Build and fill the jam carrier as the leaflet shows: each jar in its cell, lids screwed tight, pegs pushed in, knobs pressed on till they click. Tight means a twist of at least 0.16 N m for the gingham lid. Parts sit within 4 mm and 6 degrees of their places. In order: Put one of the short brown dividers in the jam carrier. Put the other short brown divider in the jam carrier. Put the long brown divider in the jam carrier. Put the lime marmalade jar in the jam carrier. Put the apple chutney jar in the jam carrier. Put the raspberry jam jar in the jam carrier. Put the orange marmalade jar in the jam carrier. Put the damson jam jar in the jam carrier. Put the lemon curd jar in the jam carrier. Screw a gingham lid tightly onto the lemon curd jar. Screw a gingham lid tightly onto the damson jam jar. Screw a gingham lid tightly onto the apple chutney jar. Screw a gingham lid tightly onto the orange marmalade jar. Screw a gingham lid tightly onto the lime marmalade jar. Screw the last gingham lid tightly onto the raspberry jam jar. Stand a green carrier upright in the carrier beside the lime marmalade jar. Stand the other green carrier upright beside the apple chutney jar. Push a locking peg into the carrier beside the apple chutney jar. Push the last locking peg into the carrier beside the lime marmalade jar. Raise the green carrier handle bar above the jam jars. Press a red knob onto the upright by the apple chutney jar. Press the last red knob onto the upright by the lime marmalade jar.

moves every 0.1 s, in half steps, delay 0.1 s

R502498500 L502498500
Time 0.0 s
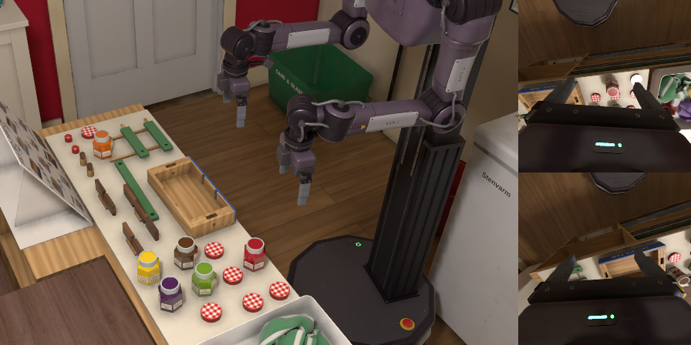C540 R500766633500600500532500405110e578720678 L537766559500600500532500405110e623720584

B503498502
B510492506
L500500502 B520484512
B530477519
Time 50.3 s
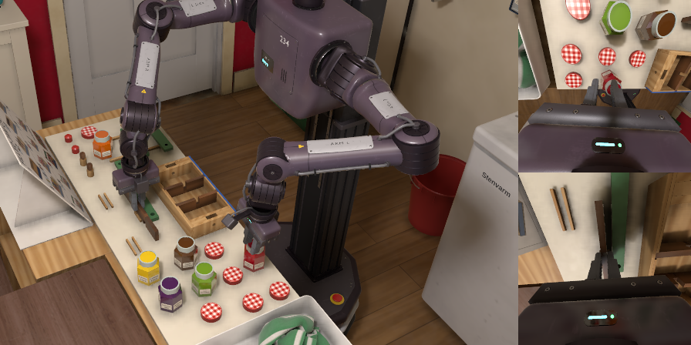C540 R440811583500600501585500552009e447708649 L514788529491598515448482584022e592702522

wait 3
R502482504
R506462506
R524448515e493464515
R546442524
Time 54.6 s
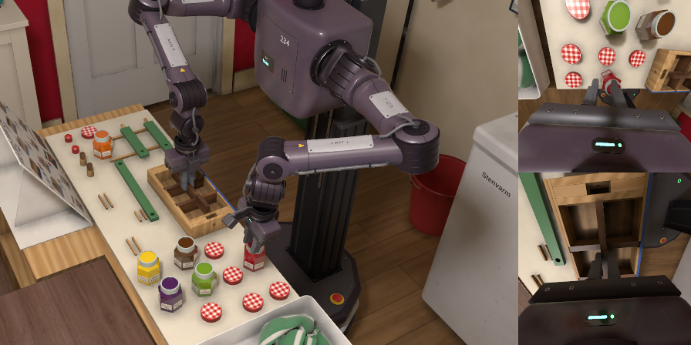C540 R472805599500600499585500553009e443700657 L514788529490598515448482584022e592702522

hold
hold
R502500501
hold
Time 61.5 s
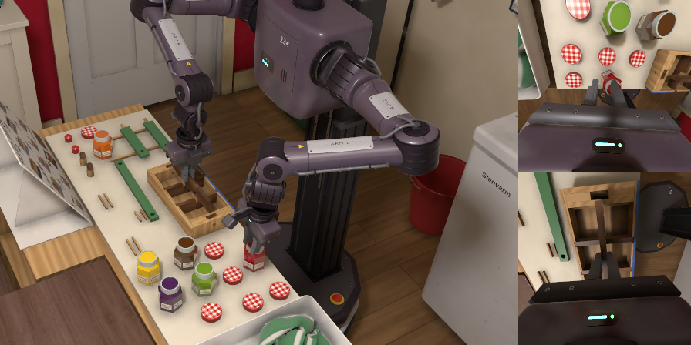C540 R472797599497600507585499553009e445696654 L514788529491598515448482584022e592702522

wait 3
R502500501
R503502499498500499500
R502504501
R501506503
R501510503
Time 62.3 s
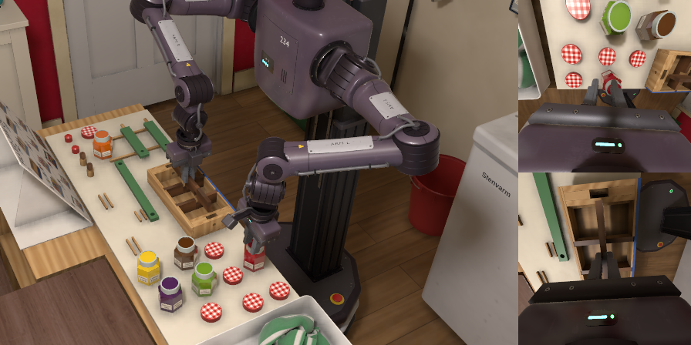C540 R472798599497600506585499553009e445697654 L514788529491598515448482584022e592702522

R502510501
R502510501
R501510503
R501510503
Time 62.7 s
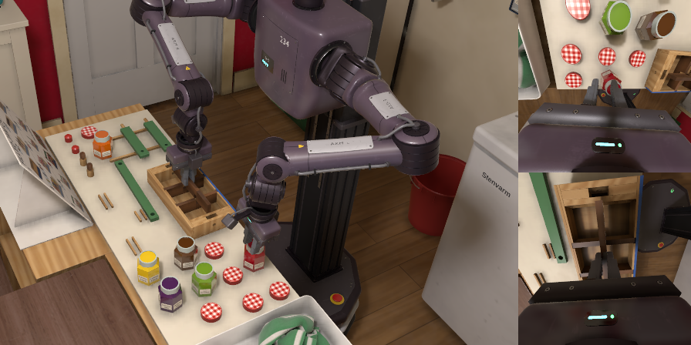C540 R472801599497600506585499553009e445698654 L514788529491598515448482584022e592702522

R501510503
R501510503
R501510503
R500508500
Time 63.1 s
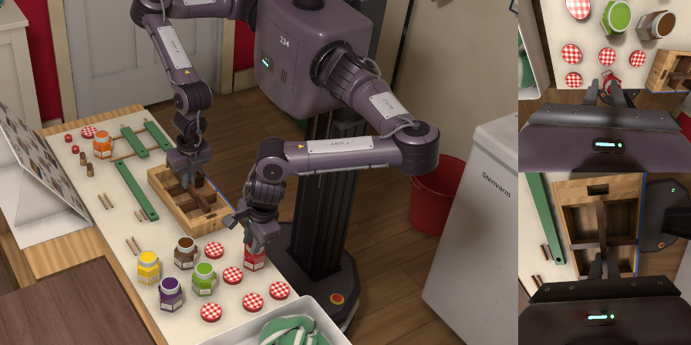C540 R472803599497600506585499553009e445700653 L514788529491598515448482584022e592702522

R500508500
R502510501
R501510503
R501510503
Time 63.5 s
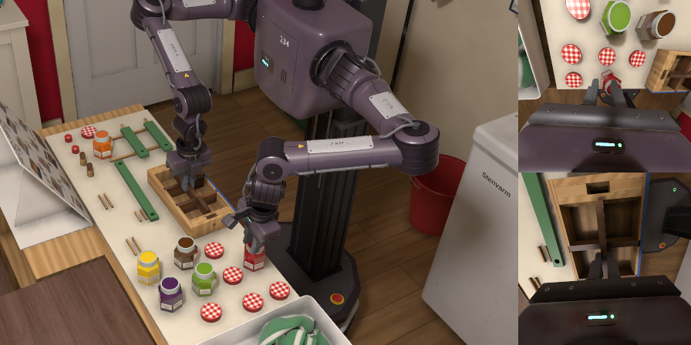C540 R472806599497600506585499553009e445701653 L514788529491598515448482584022e592702522

R501510503
R501510503
R502510501
hold
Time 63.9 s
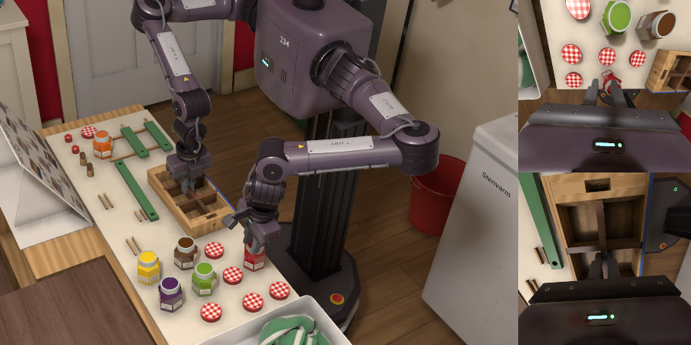C540 R472808599497600506585499553009e445703652 L514788529491598515448482584022e592702522

hold
hold
R501498503
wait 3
R501498503500500500514
R501500503500500500513
hold
hold
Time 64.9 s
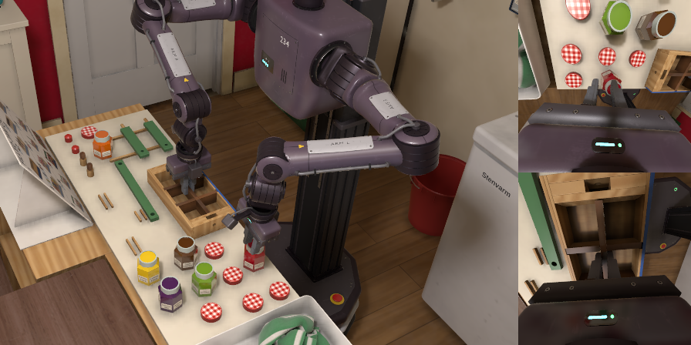C540 R472808599497600506585499553009e445703652 L514788529491598515448482584022e592702522

hold
hold
hold
hold
R502480501 L487488499497504501540
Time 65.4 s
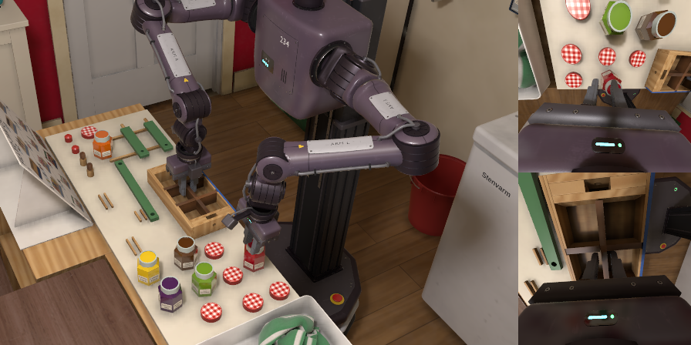C540 R472809599497600506585499553022e445703652 L514788529491598515448482584022e592702522

R501462503 L469482493494512499540
R493462515498500499500 L443490482489522495540
R483468532497496498500 L420504474484530495540
R464468555495492497500 L410516475483534494540
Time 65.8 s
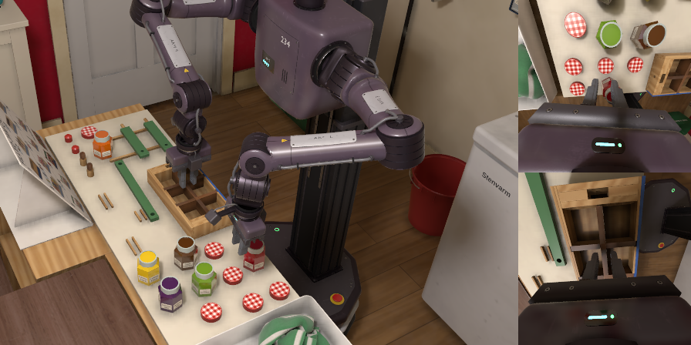C540 R471802600498600505584499554022e444700655 L504786525494599510458489590030e583697520

R450468577493490496500e469472601 L416524477485532493528e376476507
R445470593491488495500e473472624 L440524482489522495500
R444470599491486495500e483478635 L467520489492514498500
R444472599493486496500e495486638 L489516495e477518500
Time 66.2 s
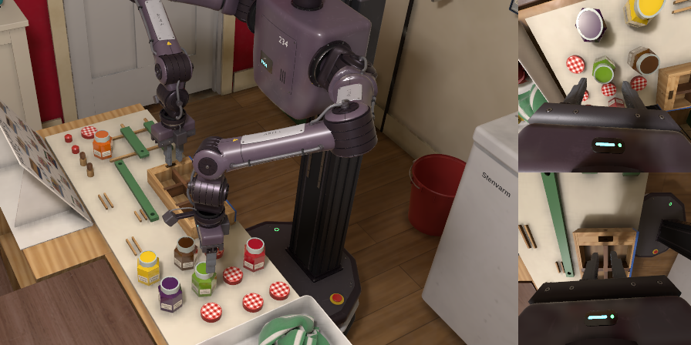C540 R459795618501600499580500561022e438694677 L488792520500600501477499597065e558692521

R442474598493486496500e510494637 L498510499499502502500e492522498
R439478599491486495500e523502638 Le498514499
R437480600490486496500e536508632
R438482601492486498500
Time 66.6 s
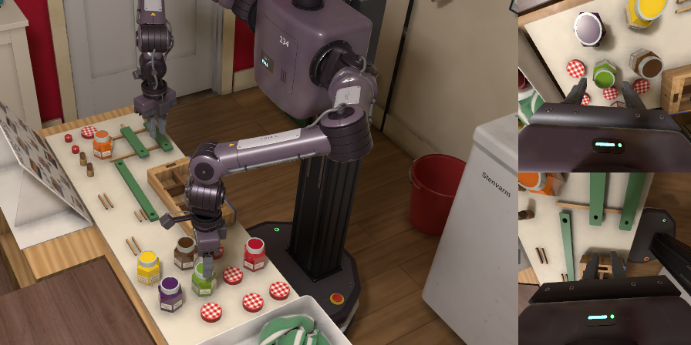C540 R446790639504600493572502569022e440692709 L487794520500600500479500598065e556695521

R439484599493488496500
R443488594492488498500
R449492584492488498500
R464498562495490497500
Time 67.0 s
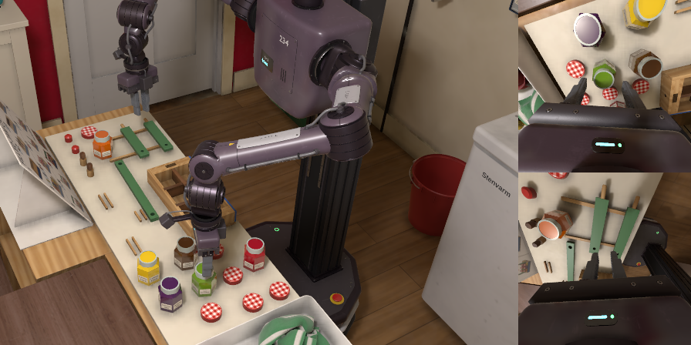C540 R433787660508599486565505575022e451698735 L487793520500600500479500598065e556695521

R478504540498494499500
R487506520
R495504509499498502500
R501502503
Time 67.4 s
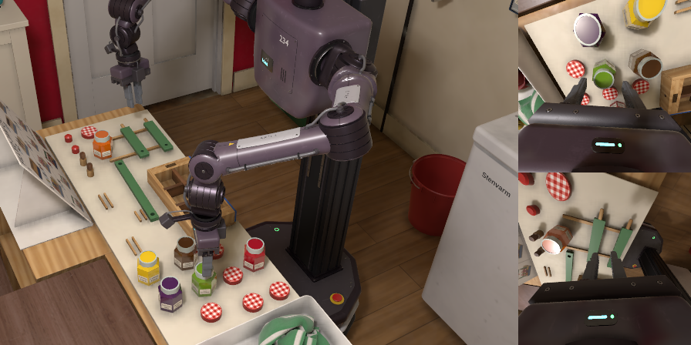C540 R428788668510598485562506578022e456702741 L487793520500600500479500598065e556695521

L502498501
hold
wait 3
R503498499 L503500499
R504498498 L504500498
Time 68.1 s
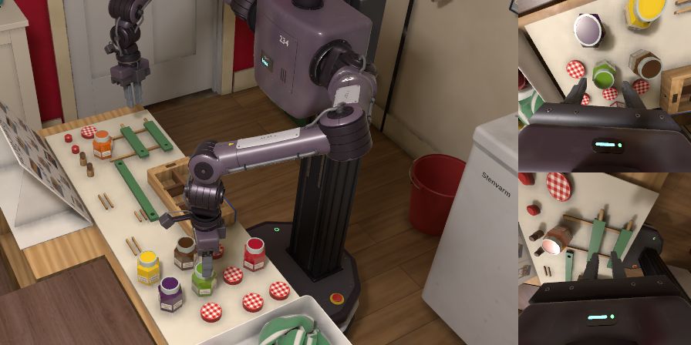C540 R428788668509598484562507578022e457702742 L487793520500600500479500598065e556695521

hold
hold
hold
L504522500500506500500
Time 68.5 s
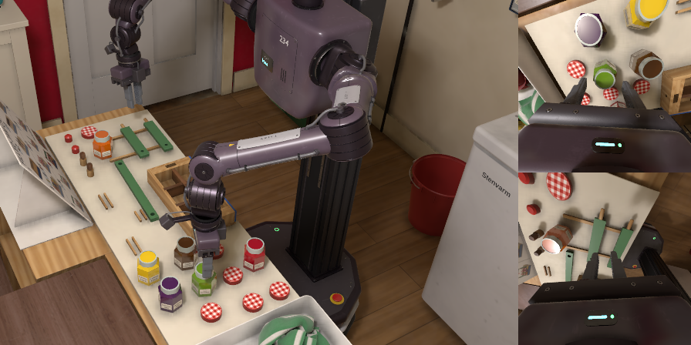C540 R428788668509598484562507578022e457702742 L487794519500600500479500598065e556695521

L506544501500512500500
L504550500500510500500
L503544499
L503530499
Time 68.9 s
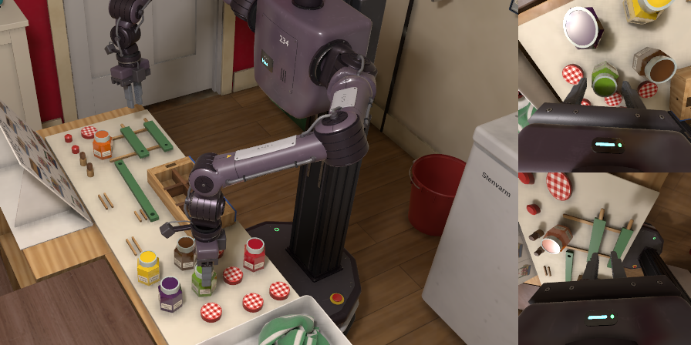C540 R428788668509598484562507578022e457702742 L488803519500600500486500599065e554698520

L503516499
hold
L502500501
L502498501500500500460
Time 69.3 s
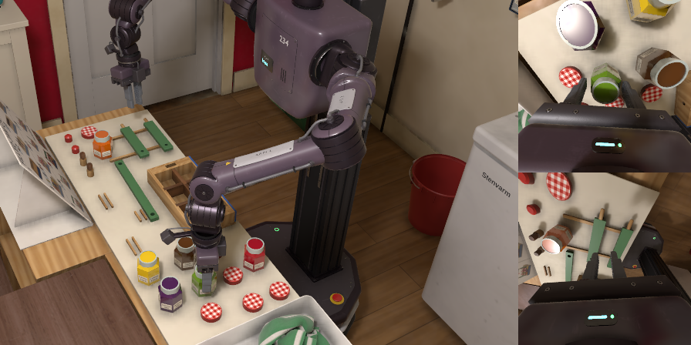C540 R428788668509598484562507578022e457702742 L488806519500600500486500599065e553700520

L502498501500500500460
L502498501500500500460
hold
L502498501499500502460
L502498501499500502490
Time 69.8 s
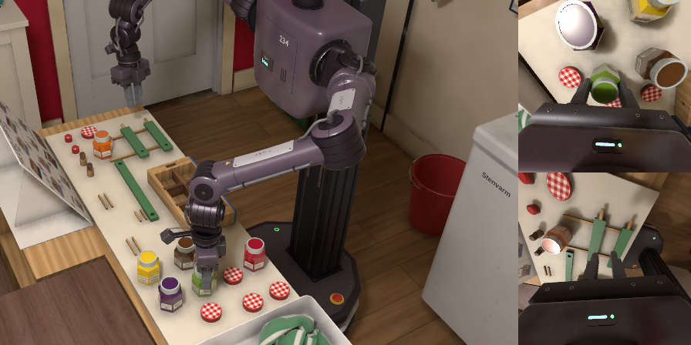C540 R428788668509598484562507578022e457702742 L488806520500600500486500599050e553700520

L502498501500500500490
L502498501500500500490
hold
hold
hold
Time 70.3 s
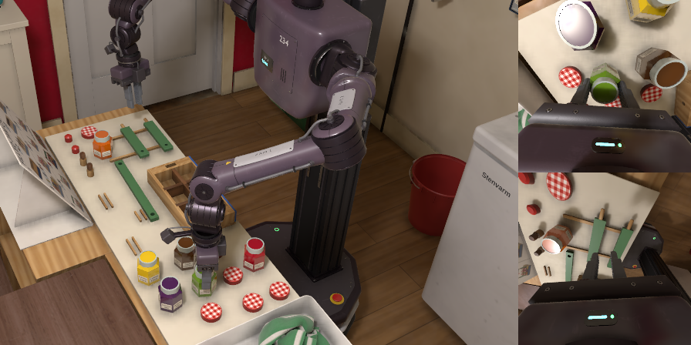C540 R428788668509598484562507578022e457702742 L488806520500600500486500599050e553700520

hold
L502478501
L501456503
R502498501 L498430515
L497412531500502500500
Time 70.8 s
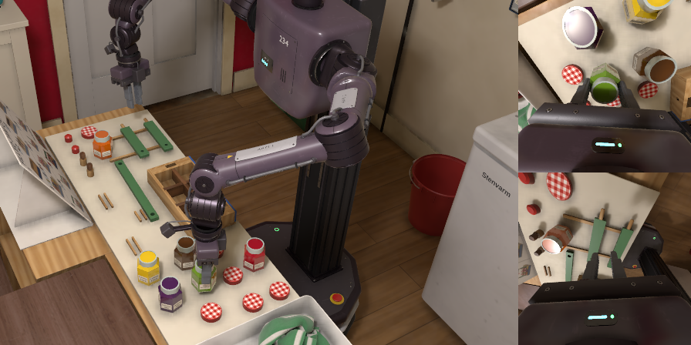C540 R428788668509598484562506578022e457702742 L488800520500600500486500599050e555699520

L493410554e496458510
L488424577501504498500
L485444594499506497500
L481462603500506500500
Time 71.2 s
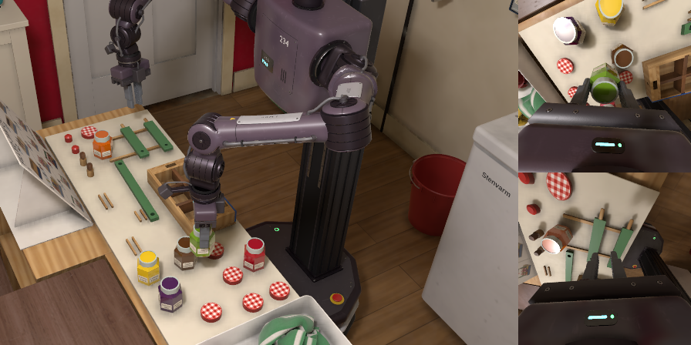C540 R428788668509598484562507578022e457703742 L485782534500600500488500599050e555691522

L480480610500506500500
L481494612500506500500e438470528
L482510611502506501500e431474535
Re495490492 L483522604502506501500e428500533
